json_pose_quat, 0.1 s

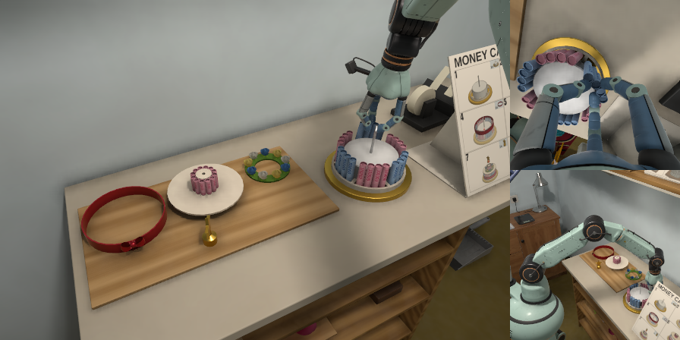R 436 -430 94, 10 5 -99, -28 -96 -8, 15, tips 0 -15 146, 15 9 147, -13 6 146. Base. Camera 70 250 552, 59 -50 -63, -66 -75 -3
{"arm": {"position": [0.436, -0.430, 0.094], "rotation": [0.032, -0.988, 0.143, -0.048], "gripper": 0.015, "thumb": [0.000, -0.015, 0.146], "index": [0.015, 0.009, 0.147], "middle": [-0.013, 0.006, 0.146]}, "base": [0.000, 0.000, 0.000]}

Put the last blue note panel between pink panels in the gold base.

{"arm": {"position": [0.433, -0.430, 0.091], "rotation": [0.022, -0.984, 0.175, -0.041], "gripper": 0.000, "thumb": [0.000, -0.014, 0.145], "index": [0.012, 0.007, 0.145], "middle": [-0.011, 0.006, 0.145]}}
